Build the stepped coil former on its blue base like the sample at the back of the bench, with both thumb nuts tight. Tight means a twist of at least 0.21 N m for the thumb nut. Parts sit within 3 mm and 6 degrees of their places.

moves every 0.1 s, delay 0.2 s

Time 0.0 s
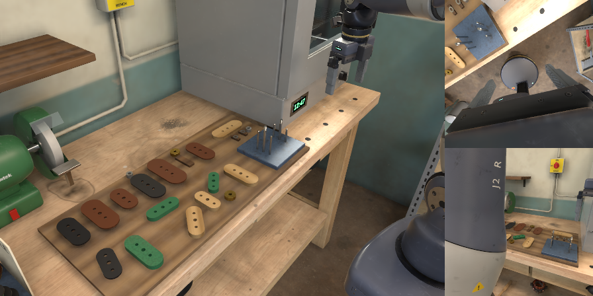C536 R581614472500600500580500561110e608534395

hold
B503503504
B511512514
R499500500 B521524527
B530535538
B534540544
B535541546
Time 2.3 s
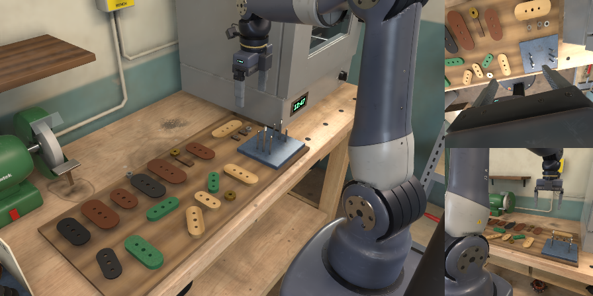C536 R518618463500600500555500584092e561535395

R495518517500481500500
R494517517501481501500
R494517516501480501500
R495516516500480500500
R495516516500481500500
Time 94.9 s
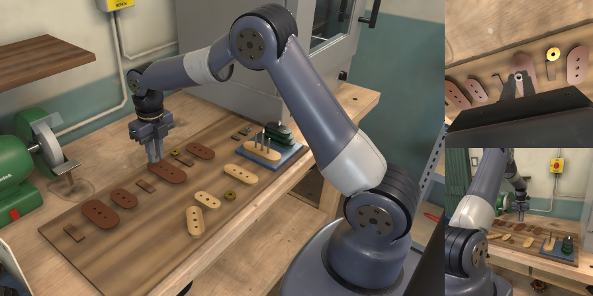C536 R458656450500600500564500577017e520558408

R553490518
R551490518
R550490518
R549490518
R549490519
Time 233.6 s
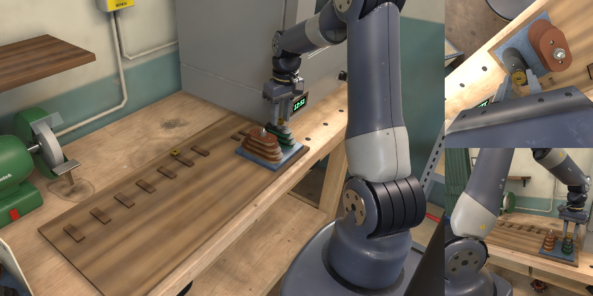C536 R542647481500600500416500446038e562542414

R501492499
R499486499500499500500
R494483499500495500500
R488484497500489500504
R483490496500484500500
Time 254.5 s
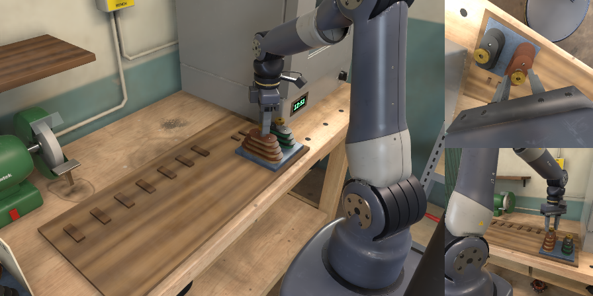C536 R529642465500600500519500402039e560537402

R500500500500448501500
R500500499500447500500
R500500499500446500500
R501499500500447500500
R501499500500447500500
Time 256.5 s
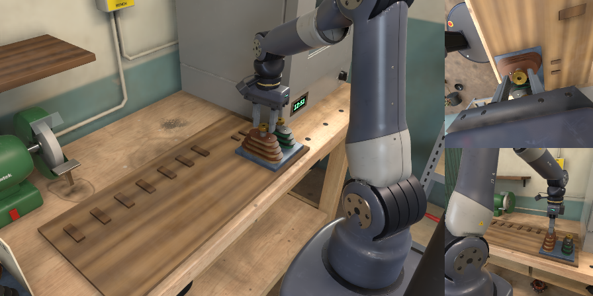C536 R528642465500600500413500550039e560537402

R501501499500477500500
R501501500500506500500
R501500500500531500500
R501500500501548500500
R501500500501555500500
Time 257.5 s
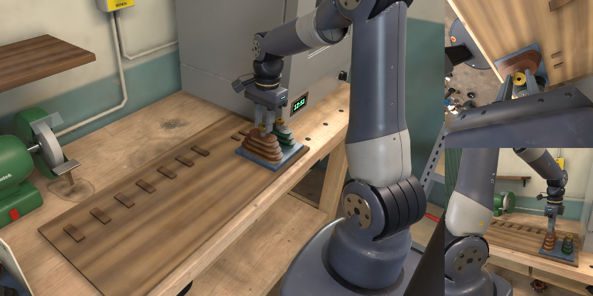C536 R528642465500600500439500579028e560537402

R502500500500554500500
R502500499500554500500
R502500499500554500500
R502500499500554500500
R502500499500555500500
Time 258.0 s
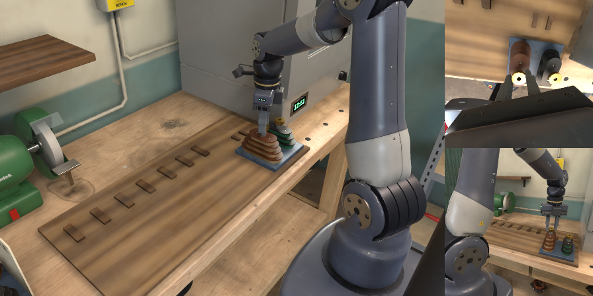C536 R528642466500600500535500594028e560537402

R502500499500555500500
R502500498500553500500
R502500498500553500500
R502500498500555500500
R501500498499555500500
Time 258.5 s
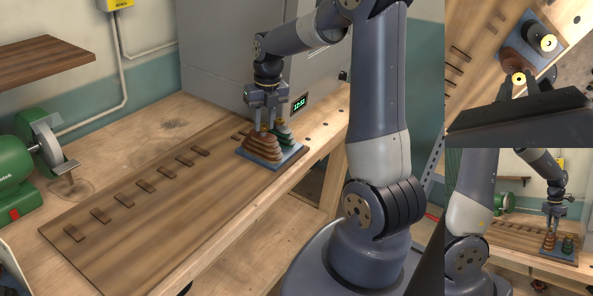C536 R528643466500600500598500520028e560537402

R501500498499554500500
R501500498500553500500
R501499498500554500500
R501499498500554500500
R501499499500554500500
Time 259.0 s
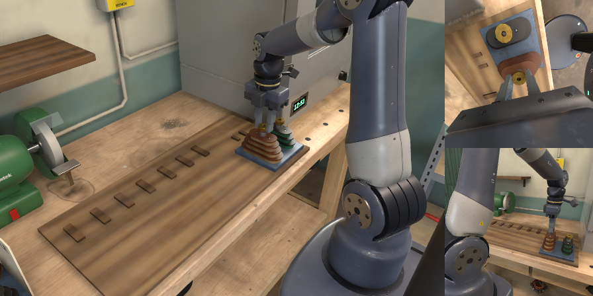C536 R529643466500600500568500427028e560537402

R501499499500555500500
R501499499500555500500
R501499499500553500500
R501499500500553500500
R501499500500550500500
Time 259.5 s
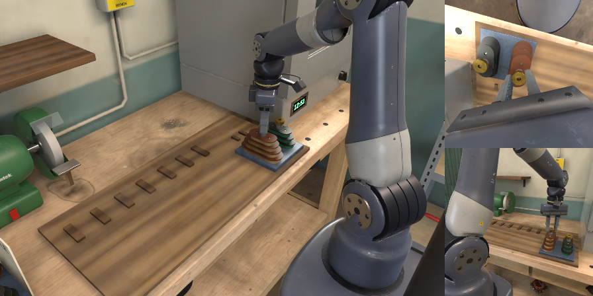C536 R529643465500600500474500404028e560537402

R501499500500531500500
hold
hold
hold
R501499500500488500514
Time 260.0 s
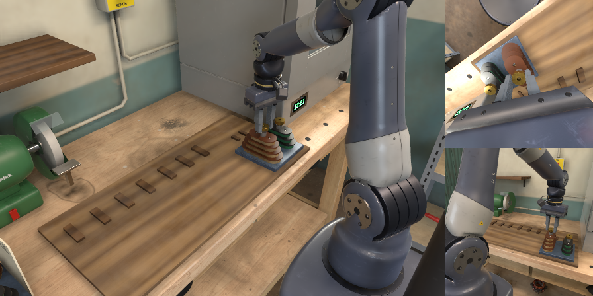C536 R529643465500600500419500442028e560537402

R500499500500475500511
R500499500500462500500
R500500500500452500500
R501500500500448500500
R501500500500446501500
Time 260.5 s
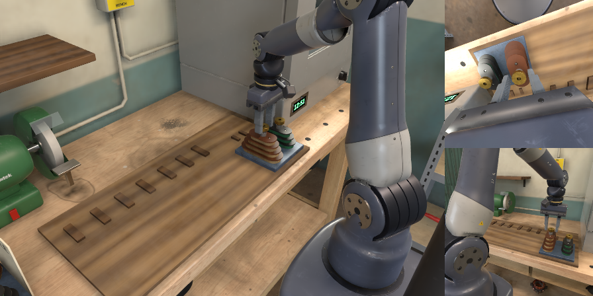C536 R529642465500600500443500418039e560537402

R500499500500447501500
R500499500500447500500
R500499499500448500500
R501500499500447500500
R501500499500447500500
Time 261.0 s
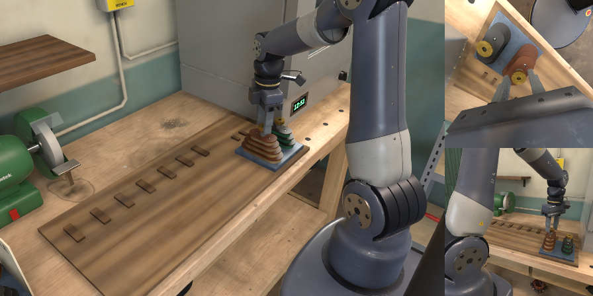C536 R529642465500600500538500407039e560537402

R501499500500446500500
R500499500500447500500
R500500500500446500500
R500500499500447500500
R501500499500448500500
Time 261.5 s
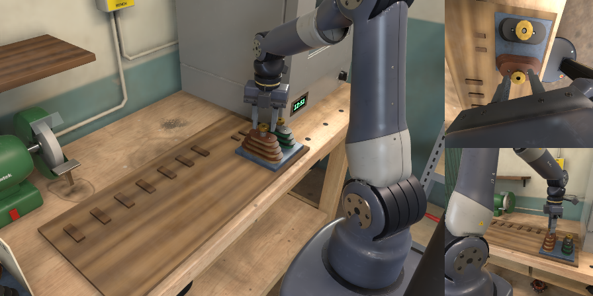C536 R529642465500600500598500482039e560537402

R501500500500447500500
R501500500500447500500
R500500500500447500500
R500499500500447500500
R500499500500448500500
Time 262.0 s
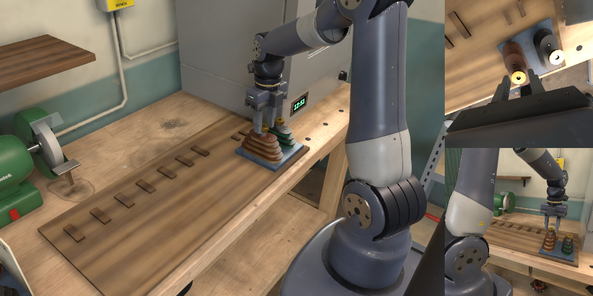C536 R529643465500600500568500574039e560537402

R501499500500447500500
R501500500500447500500
R500500499500447500500
R500500499500446500500
R500499500500447500500
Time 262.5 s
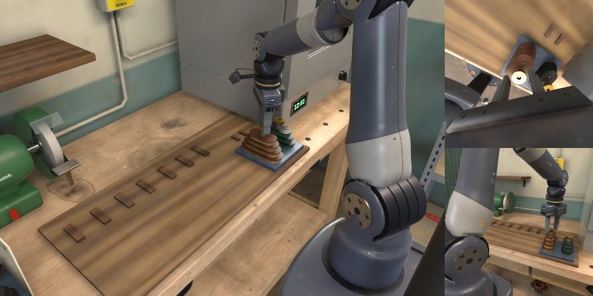C536 R529643465500600500475500597039e560537402

R501499500500448500500
R500500500500447500500
R500500500500447501500
R500500500500451501461
R500500499500477500500
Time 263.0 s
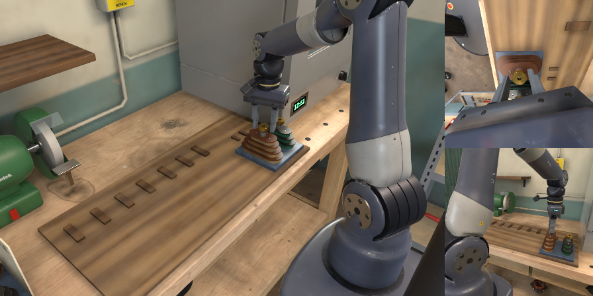C536 R528643465500600500405500531039e560537402

R500501499500507500500
R500501500500532500500
R500501500500548500500
R500500500500554500500
R501500500500554500500
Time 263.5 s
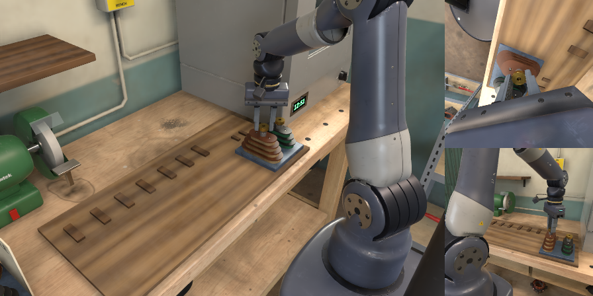C536 R528643465500600500401500511029e560537402

R501500500500554500500
R501500499500554500500
R502500499500554500500
R502500499500554500500
R502500499500553500500
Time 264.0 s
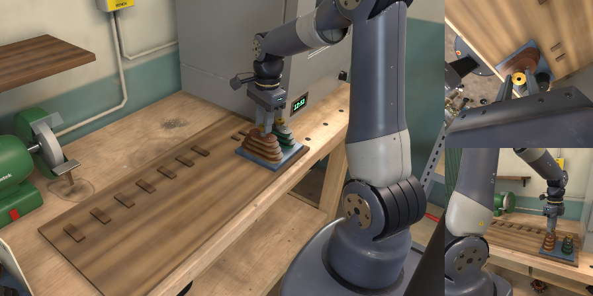C536 R528643465500600500456500590029e560537402

R502500499500554500500
R502500499500553500500
R502500499500554500500
R502500499499553500500
R502500499499554500500
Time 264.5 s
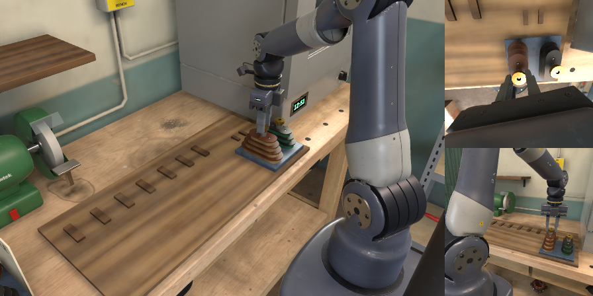C536 R528643466500600500554500584029e560537402

R501500499499554500500
R501500499499554500500
R501500499500553500500
R501500498500555500500
R501500498500555500500
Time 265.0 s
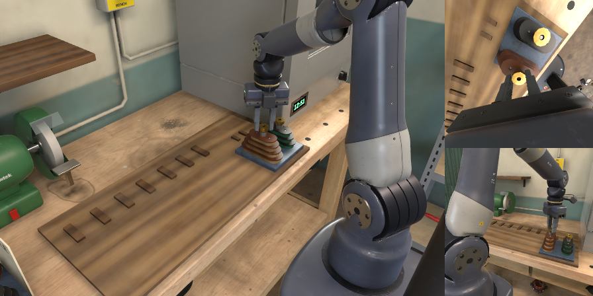C536 R529643466500600500600500500029e560537402

R500500498500553500500
R500500498500553500500
R500500498500553501500
R500500499500553501500
R501500499500554500500
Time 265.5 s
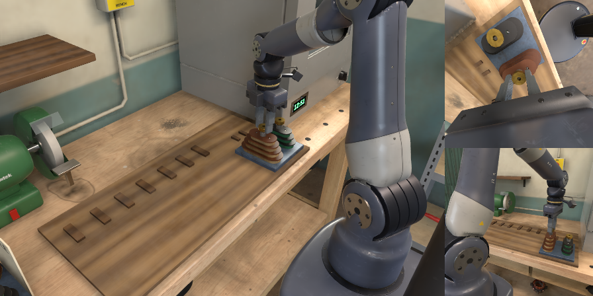C536 R529643466500600500552500414029e560537402

R500499499500553500500
R500499499500554500500
R500499499500554500500
R500499499500550500500
R500499500500532500500
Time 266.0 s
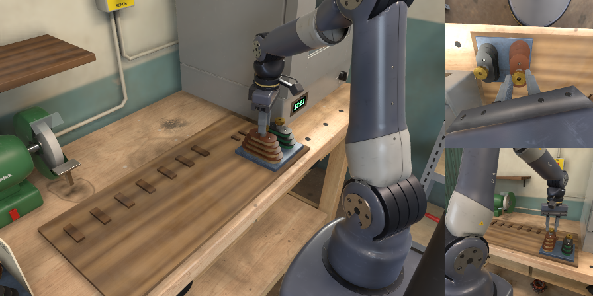C536 R529643465500600500455500411028e560537402

hold
hold
hold
R501499500500488500515
R501499500500475500511
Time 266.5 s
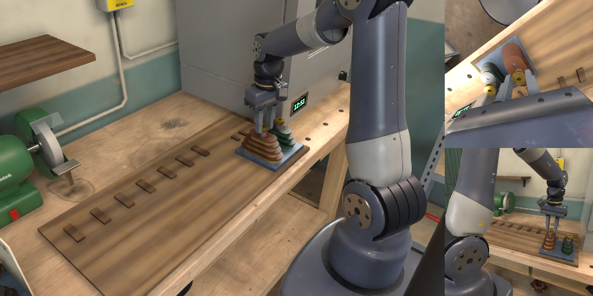C536 R529643465500600500419500442029e560537402

R501499499500462500500
R500500499500452500500
R500500500500447500500
R500500500500447500500
R501499500500447500500
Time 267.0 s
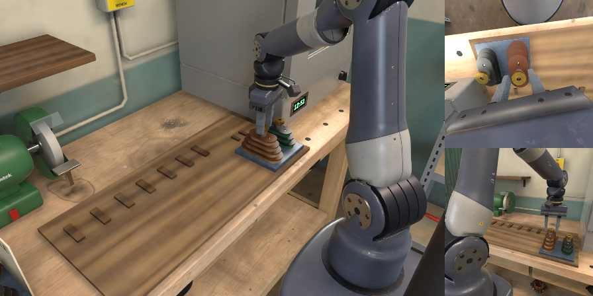C536 R529643465500600500460500408040e560537402

R501499499500447500500
R500500500500448500500
R500500500500448500500
R500500500500447500500
R501500499500446500500
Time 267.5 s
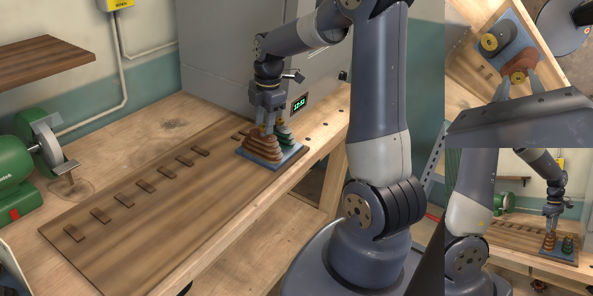C536 R529643465500600500556500417040e560537402

R501500499500447500500
R500499500500447500500
R500499500500448500500
R501500500500447500500
R501500500500447500500
